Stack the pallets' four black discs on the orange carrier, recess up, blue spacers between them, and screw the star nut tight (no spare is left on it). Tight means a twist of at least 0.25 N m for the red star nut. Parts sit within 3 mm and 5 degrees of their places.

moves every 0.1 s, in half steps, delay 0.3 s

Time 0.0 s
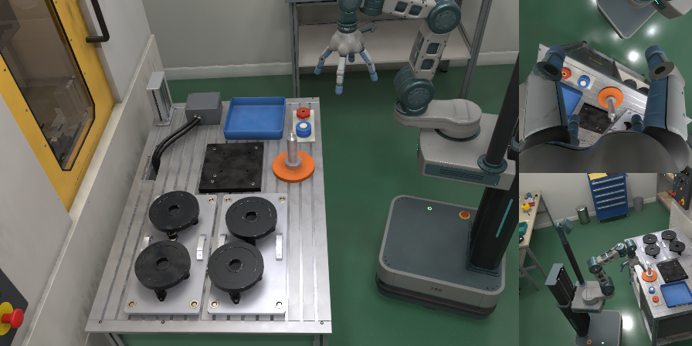C545 R553727585500600500466500406160t500407658i593500658m500593658r407500658e622681588

hold
R500494500
R500480500e500482500
R500464500e500464500
R500454500e500456500
R500452500e497458500
R500456500e500460500
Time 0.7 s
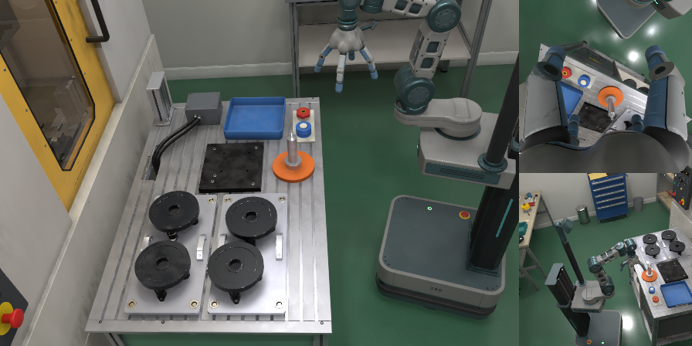C545 R553723585500600500466500406160t500407658i593500658m500593658r407500658e622680588

R500468500e503460500
Re503474500
hold
hold
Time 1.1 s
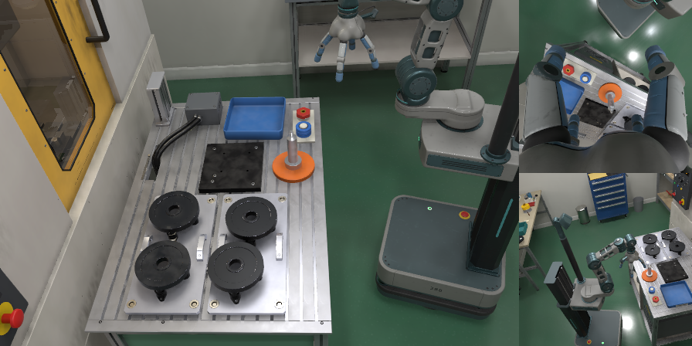C545 R553714585500600500466500406160t500407658i593500658m500593658r407500658e621671588

hold
R501498501
hold
B500500503
B500500510
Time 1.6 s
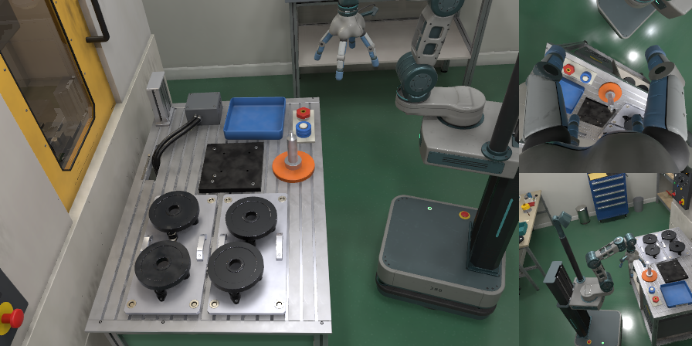C545 R553713585500600500466500406160t500407658i593500658m500593658r407500658e622668588

B500500517
B500500524
B500500530
R499500499 B500500537
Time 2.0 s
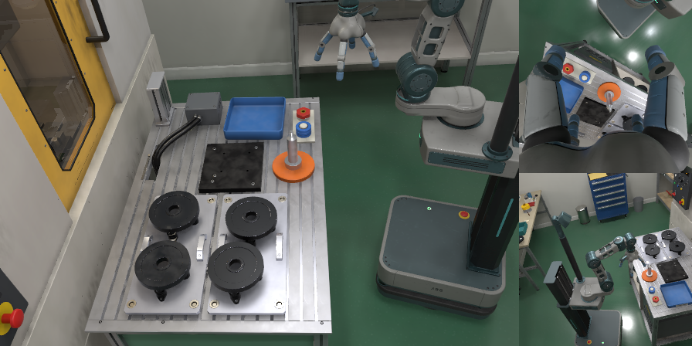C545 R553713583500600500468500405160t500407658i593500658m500593658r407500658e622668587

R500500497 B500500542
B500500548
B500500553
B500500558
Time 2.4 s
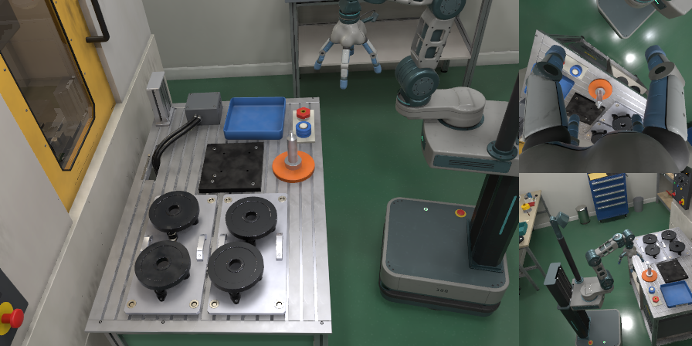C545 R552713572500600500478500403160t500407658i593500658m500593658r407500658e621668583

B500500562
B500500566
B500500570
B500500574
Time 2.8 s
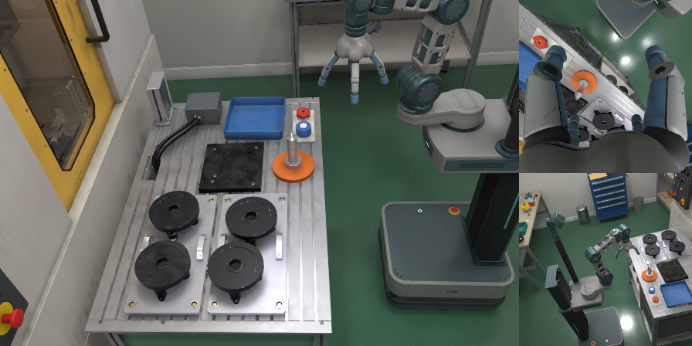C545 R555713552500600500495500400160t500407658i593500658m500593658r407500658e620668576

B500500576
R501500499 B500500578
B500500580
B500500582
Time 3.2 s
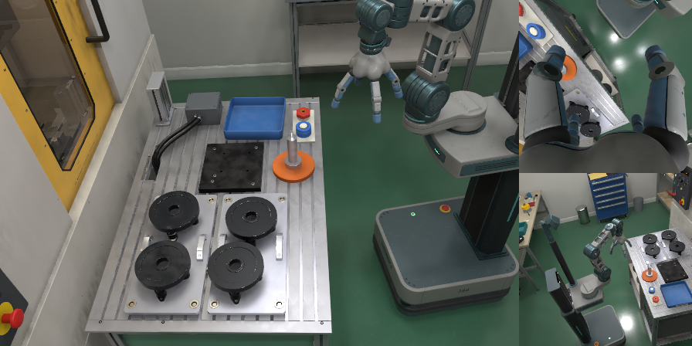C545 R562713528500600500517500401160t500407658i593500658m500593658r407500658e621668566

B500500583
B500500583
B500500582
B500500580
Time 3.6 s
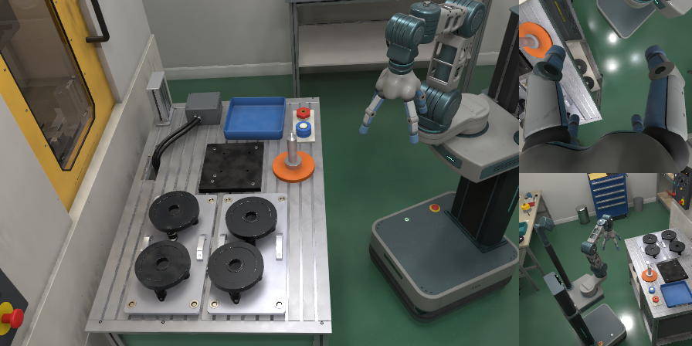C545 R578713504500600500541500409160t500407658i593500658m500593658r407500658e625668555

B500500579
B500500577
B500500574
B500500571
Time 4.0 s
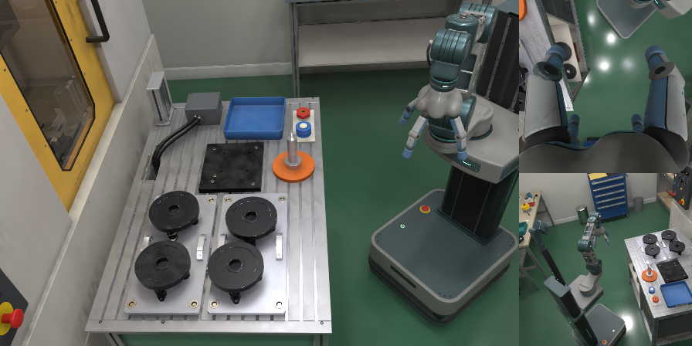C545 R598713484500600500563500422160t500407658i593500658m500593658r407500658e631668546

B500500567
B500500562
B500500557
R497500500 B500500553
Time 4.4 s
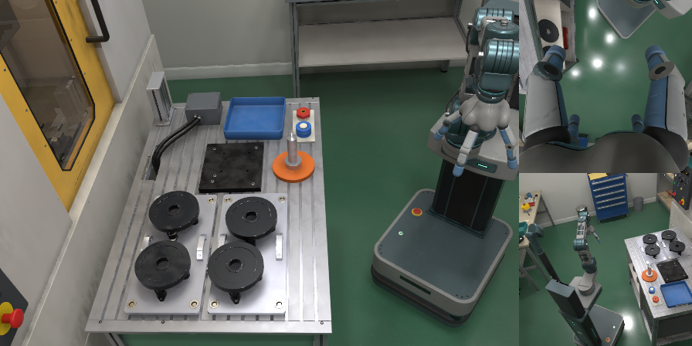C545 R621713471500600500579500438160t500407658i593500658m500593658r407500658e639668538

B500500548
B500500542
B500500535
B500500529
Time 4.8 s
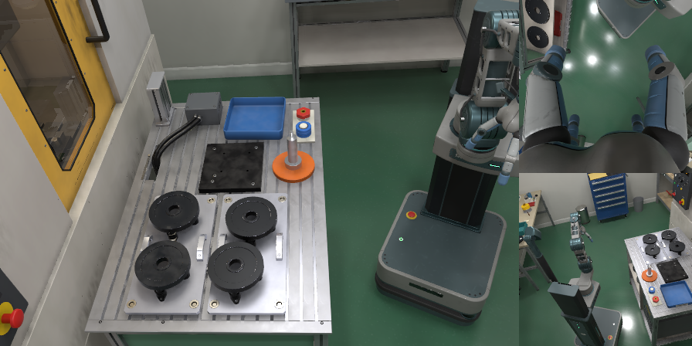C545 R640713465500600500588500453160t500407658i593500658m500593658r407500658e646668534

B500500523
R499500501 B500500517
B500500510
R497500500 B501500503
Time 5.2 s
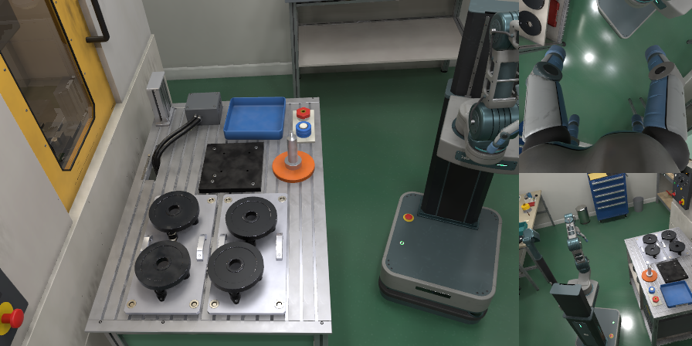C545 R651713463500600500593500463160t500407658i593500658m500593658r407500658e651668532

B506500500
B515500499
B525500499
B534500499
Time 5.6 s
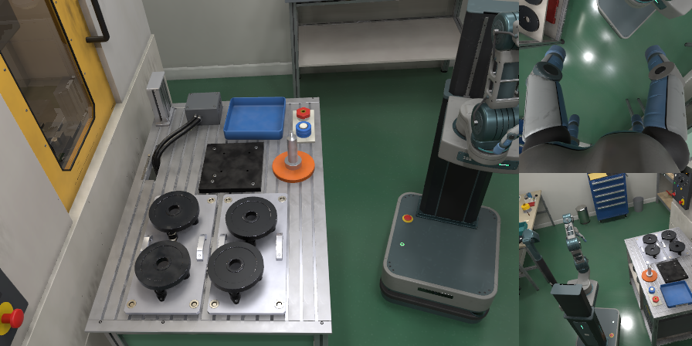C545 R654713462500600500594500465160t500407658i593500658m500593658r407500658e652668532

R499500499 B542500499
B549500500
B555500500
B560500500
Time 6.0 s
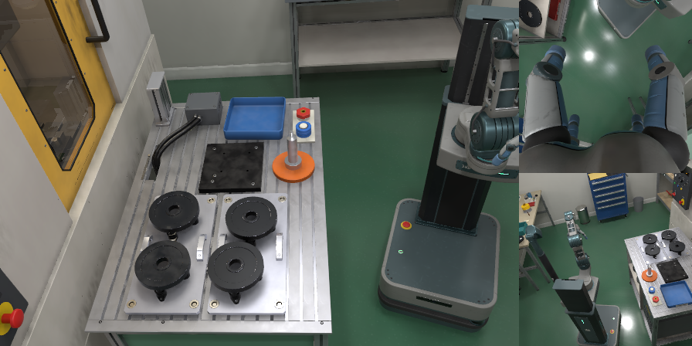C545 R649713450500600500594500465160t500407658i593500658m500593658r407500658e649668522

B564500499
B566500499
B566500500
B564500500
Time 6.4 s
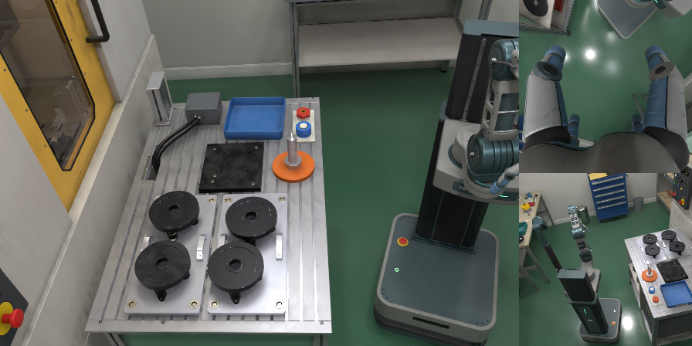C545 R640713426500600500594500465160t500407658i593500658m500593658r407500658e640668499

B562500500
B558500500
B552500500
B545500499
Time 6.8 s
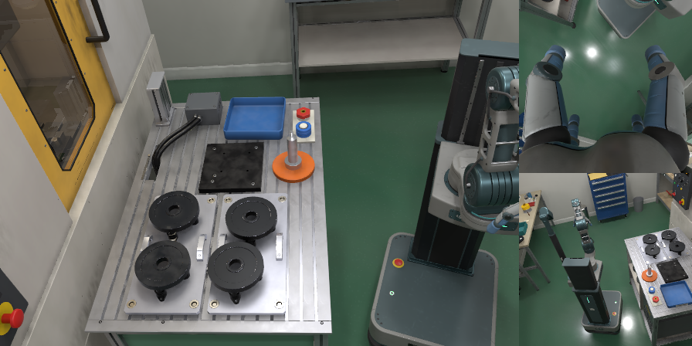C545 R630713399500600500594500465160t500407658i593500658m500593658r407500658e630668471

B537500499
B528500500
B518500500
B509500500
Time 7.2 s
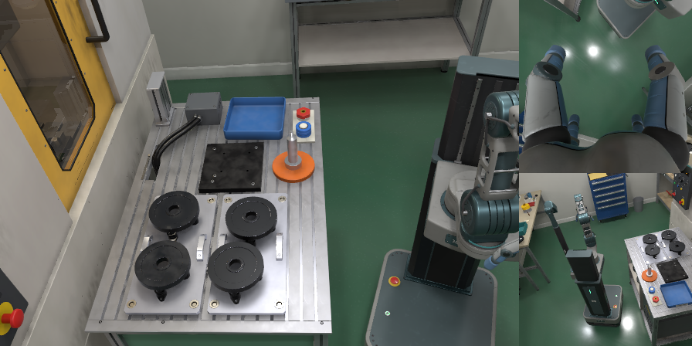C545 R622713378500600500594500465160t500407658i593500658m500593658r407500658e621668449

B503500498
B501500492
B502500483
B505500474
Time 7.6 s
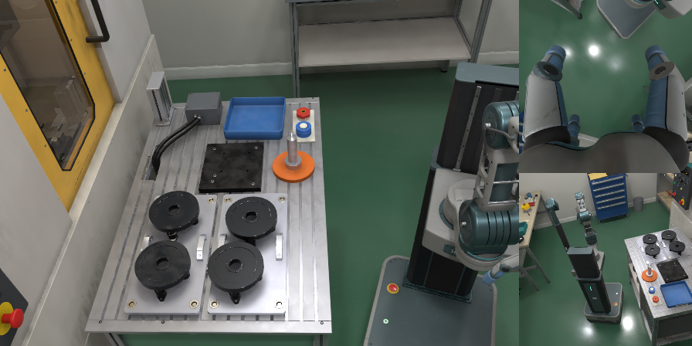C545 R619713371500600500594500465160t500407658i593500658m500593658r407500658e618668441

B507500467
B508500460
B509499453
R497500500 B511499447
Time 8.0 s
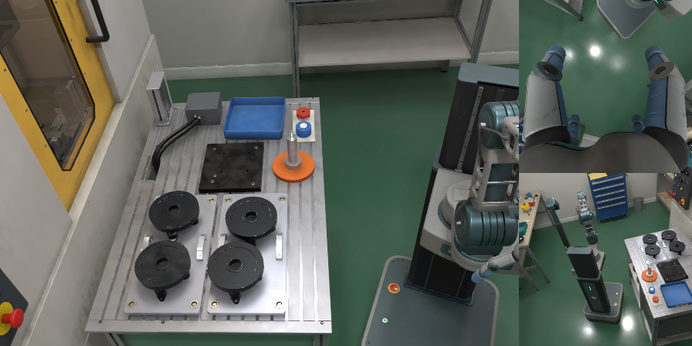C545 R612713371500600500591500459160t500407658i593500658m500593658r407500658e616668440

R497500500 B512499443
B513499438
B514499433
B515499428
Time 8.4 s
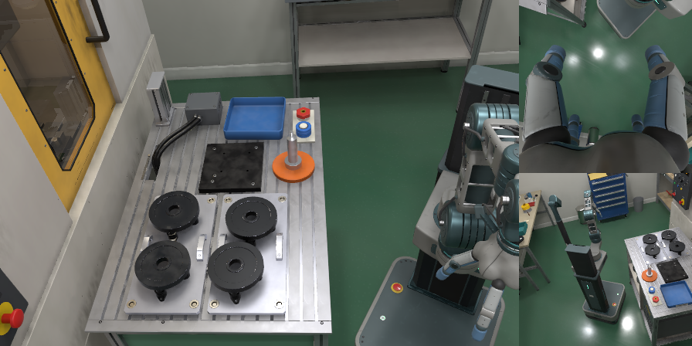C545 R593713371500600500584500446160t500407658i593500658m500593658r407500658e608668439

B516499425
R499500501 B516499423
B516499421
B517498420
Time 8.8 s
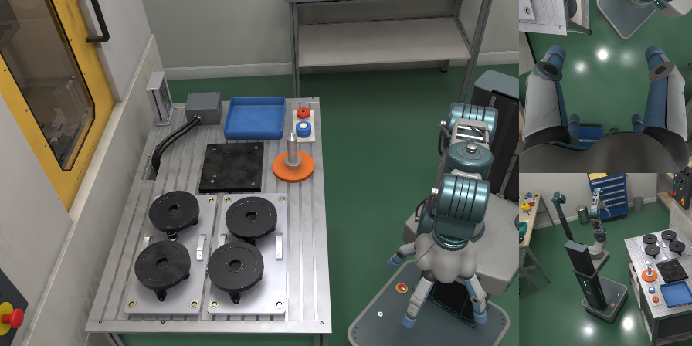C545 R566713376500600500570500429160t500407658i593500658m500593658r407500658e596668440

B517498420
B517499422
B516499423
B516499424
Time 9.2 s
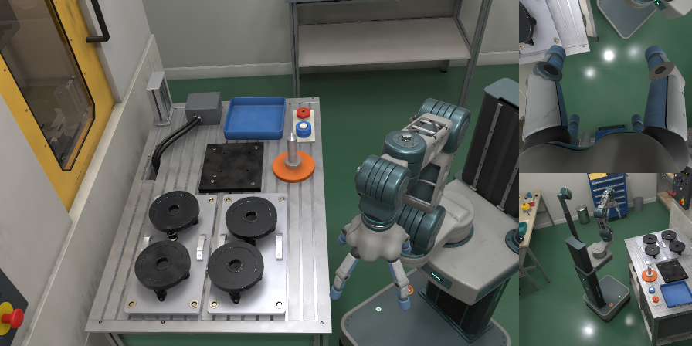C545 R538713389500600500550500414160t500407658i593500658m500593658r407500658e582668443

B515499426
B514499431
B514499435
B513499440
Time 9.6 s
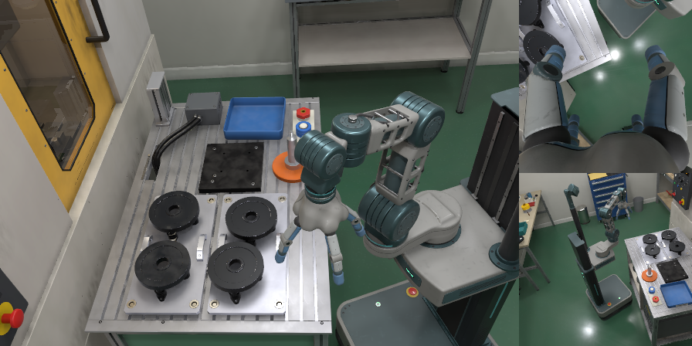C545 R514713408500600500528500404160t500407658i593500658m500593658r407500658e570668450

B511499446
B510499452
B509499459
R499500499 B507499465
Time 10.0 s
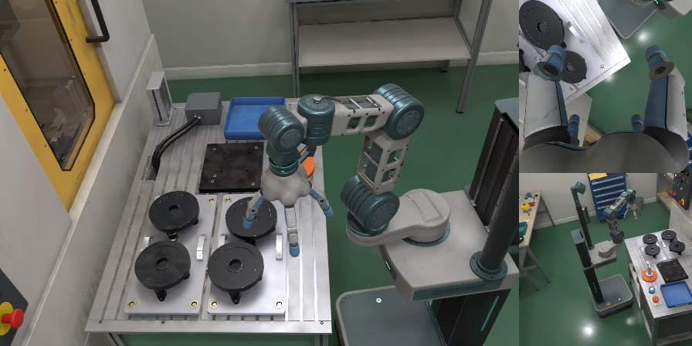C545 R499713428500600500509500400160t500407658i593500658m500593658r407500658e562668458

B506499473
B504499480
R501500499 B502499488
hold
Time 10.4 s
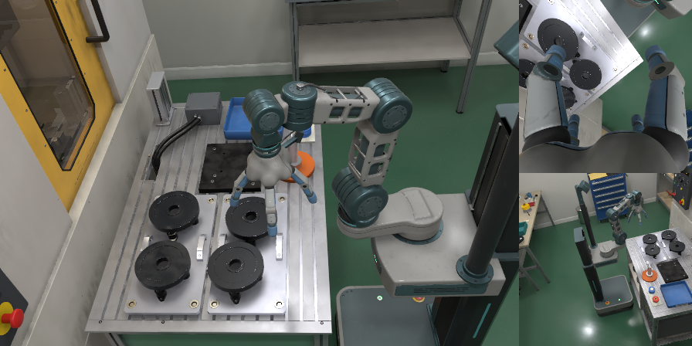C545 R491713441500600500496500400160t500407658i593500658m500593658r407500658e557668463

hold
hold
hold
B501500500
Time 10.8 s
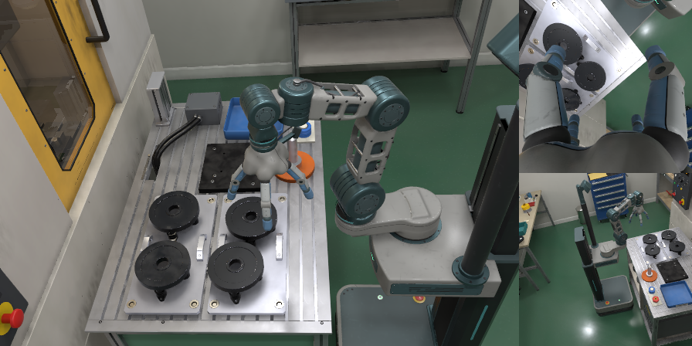C545 R490713444500600500493500400160t500407658i593500658m500593658r407500658e556668465

B507500500
B516500500
B519500502
B512500504
hold
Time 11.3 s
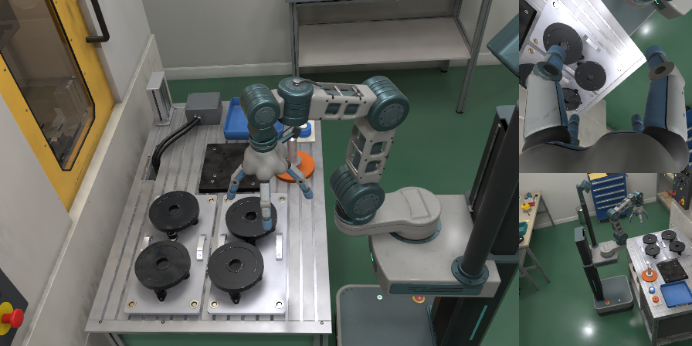C545 R489713444500600500493500400160t500407658i593500658m500593658r407500658e555668466

hold
hold
hold
hold
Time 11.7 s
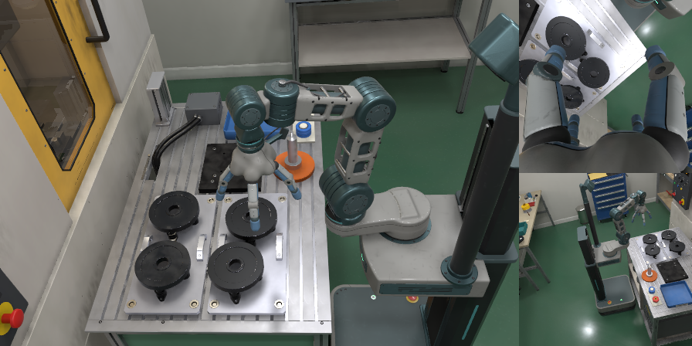C545 R484713444500600500494500400160t500407658i593500658m500593658r407500658e549668466

hold
hold
hold
hold
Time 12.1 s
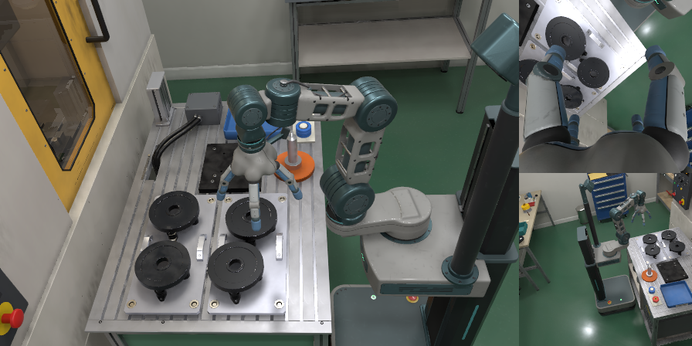C545 R484713444500600500493500400160t500407658i593500658m500593658r407500658e549668466

Rt500499499i501500499m500501499r499500499
Rt500493496i508500496m500508496r493500496
Rt500483490i517500490m500517490r483500490
Rt500477485i524500485m500524485r476500485
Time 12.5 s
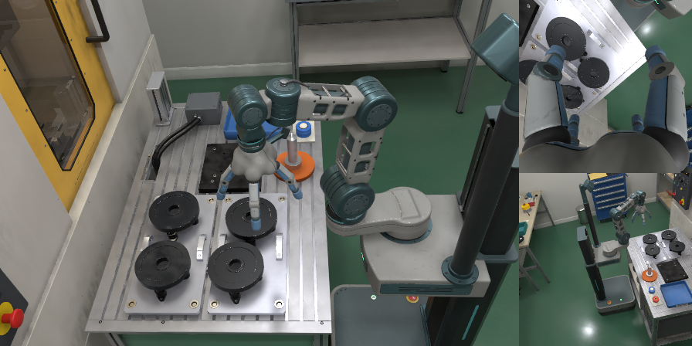C545 R484713445500600500493500400160t500407658i593500658m500593658r407500658e550668466

Rt500480486i521500485m500521485r478500485
Rt500488491
hold
hold
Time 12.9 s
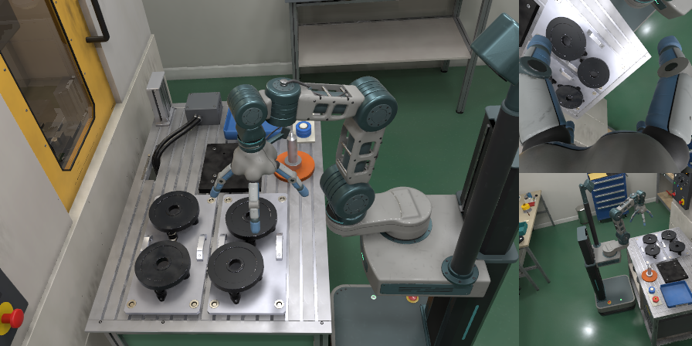C545 R484713445500600500493500400160t500387645i612500647m500612647r388500647e550668466

hold
R499508507500504500500t500501500i501500500m500501500r501500501
R496516516500508500500i499500500m500499500
R493528530500512500500t500503503i493500505m500493505r506500505
R490538541500518500500t500502501i496500503m500496503r505500503
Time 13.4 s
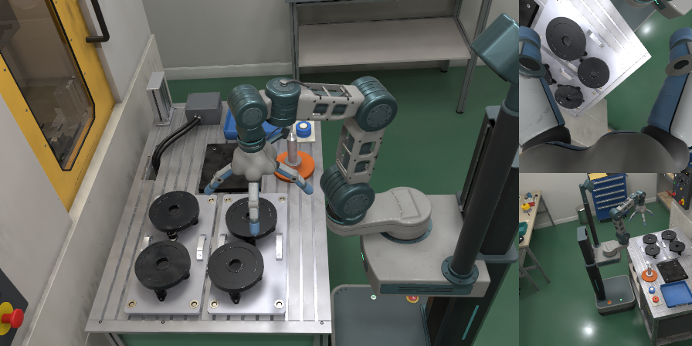C545 R484713445500600500493500400160t500380640i619500641m500619641r379500640e550668466

R488546551500522500500
R486550556500524500500t500502501i496500503m500496503r502500501
R483552556500524500500t500511507i480500511m500480511r516500510
R481554558500524500500t500504503i498500501m500498501r504500503
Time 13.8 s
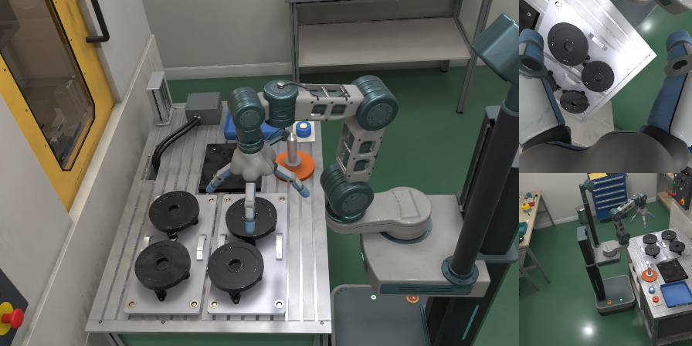C545 R482719450500600500484500401160t500384643i615500644m500615644r383500643e551668467

R481554558501524501500t500499499i499500499m500499499r498500498
R483554556501526501500t500500499i504500497m500504497r498500498
R483554556501526501500t500501501r501500500
R484554558501524501500i501500500m500501500
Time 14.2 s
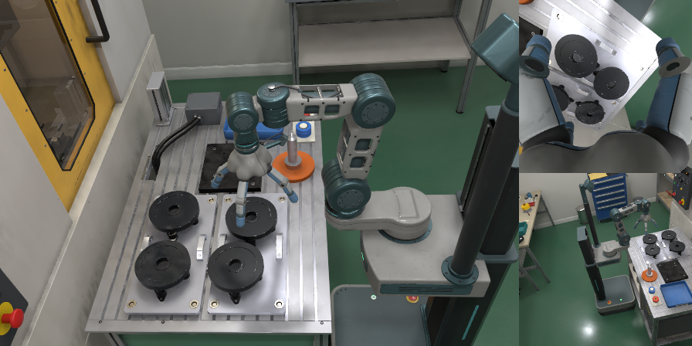C545 R478730462501600500467500406160t500391648i605500650m500605650r393500649e550668469

R486554559501524501500t500506503i491500505m500491505r512500506
R486554556501524501500t500504503i496500503m500496503r504500503
R488558548500524500500t500507504i492500504m500492504r507500504
R491562540499526501500t500514507i481500508m500481508r518500508
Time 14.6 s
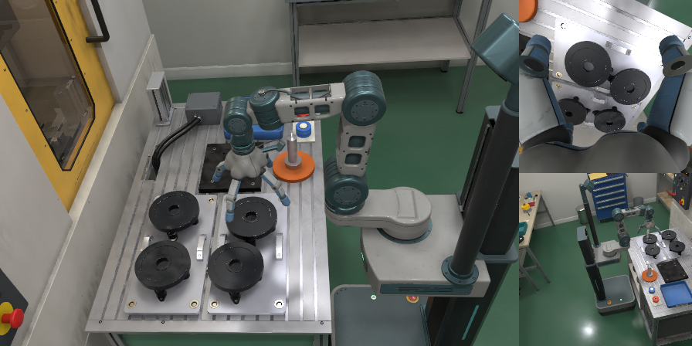C545 R475742475501600500450500414160t500390647i609500647m500609647r390500647e546667471

R494562525501524501500t500501501i499500501m500499501r501500501
R499560513501520501500t500507503i489500505m500489505r511500505
R499546504501514501500t500496499i507500498m500507498r493500498
R499530501501508501500
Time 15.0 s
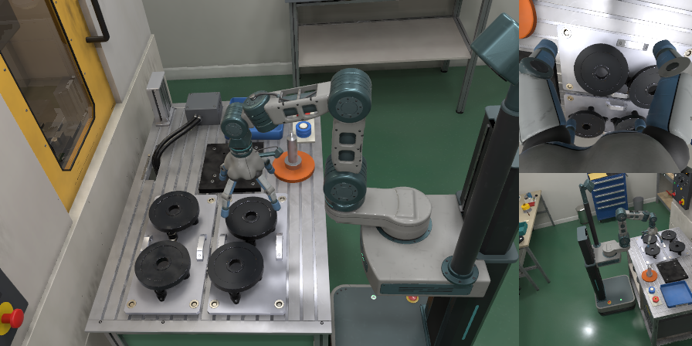C545 R472755486501600499434500425160t500400653i599500653m500599653r401500653e539667474

R500514500
hold
R500500500500500500500
hold
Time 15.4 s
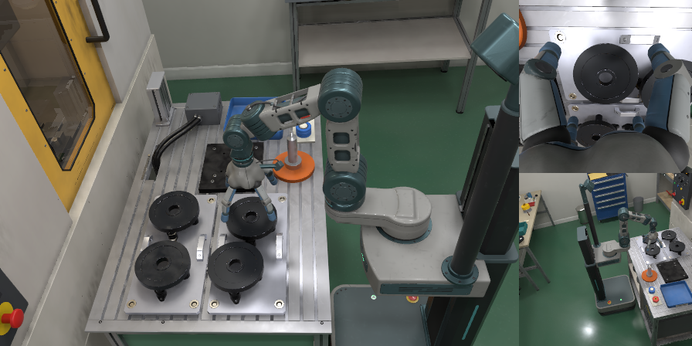C545 R472765488500600500426500433160t500400653i598500654m500598654r401500654e534667475

Rr501500500
R499506499
R497516500t500501500i499500500m500499500
R494528500
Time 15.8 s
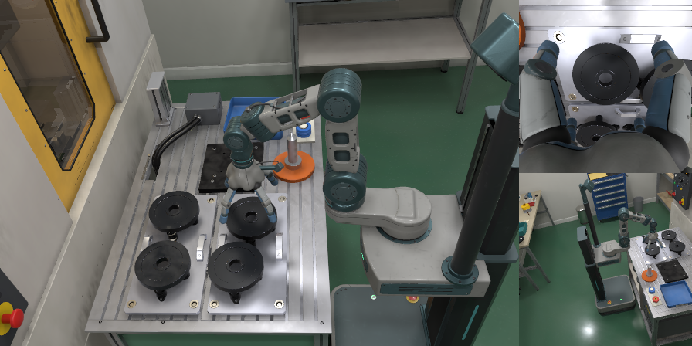C545 R471766487500600500426500433160t500399653i601500653m500601653r399500653e534667475

R494534500r499500499
R496538501t500505503i493500504m500493504r506500503
R497538500t500501501i499500501m500499501r501500501
R497538500499502501500t500507503i489500505m500489505r512500505
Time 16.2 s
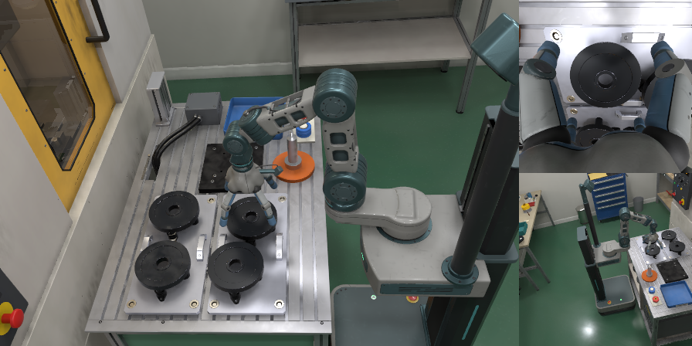C545 R471770487500600500426501433160t500400653i600500653m500600653r400500653e531667475

R499536499t500499500i502500499m500502499r499500500
R500530500
R500522500i505500498m500505498
R501512501
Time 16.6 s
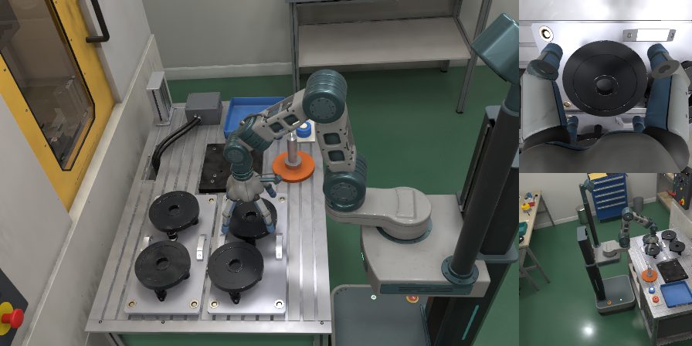C545 R470779487500600500426500433160t500404656i594500657m500594657r406500656e526668476

hold
R500500500
hold
hold
